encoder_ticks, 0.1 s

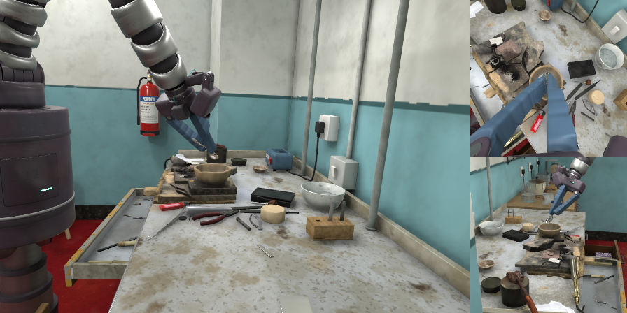R joints -28 11 16 32 41 5 39, 409 356 150, 2 60 -80, 94 26 22, 5. Torso joints 223. Camera 982 -275 304, -59 78 -20, 79 61 5
1734,2168,2228,2407,2512,2103,2491,5,223

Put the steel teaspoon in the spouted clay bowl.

1725,2173,2206,2402,2549,2108,2547,0,223
